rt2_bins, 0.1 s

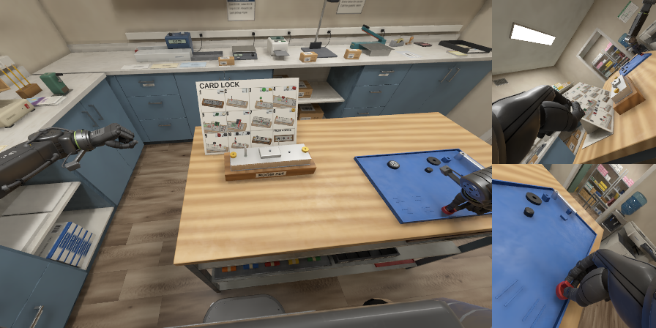R 340 -704 43, 0 -1 -100, 8 -100 1, 3, tips 13 31 104, 20 47 105, 6 45 105, -8 34 49, -18 33 44. L 597 319 171, 29 -62 -73, -24 69 -68, 0, tips 29 -54 85, 17 -35 54, 4 -34 54, -8 -32 49, -19 -32 46. Base. Head -5 48. Camera 131 -8 553, 67 -6 -74, -9 -100 0

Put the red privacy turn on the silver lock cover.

0 128 129 133 128 128 128 255 128 128 128 128 128 128 128 128 128 128 129 127 128 128 128 128 128 128 128 128 128 255 128 128 128 128 128 128 128 128 128 128 128 128 128 128 128 128 128 128 128 128
